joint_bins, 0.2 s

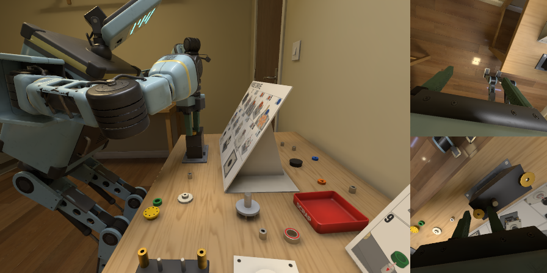R joints 115 30 -72 107 -93 106 -79, 485 -114 115, -1 0 -100, 43 90 0, 37. L joints 136 66 -74 109 105 -114 47, 448 363 248, 0 0 -100, 0 -100 0, 110. Torso joints 304. Base. Camera 570 -757 297, -6 95 -30, 100 5 -5

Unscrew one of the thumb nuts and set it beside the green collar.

127 128 129 128 128 129 176 86 128 128 128 128 128 128 128 255 128 128 128 128
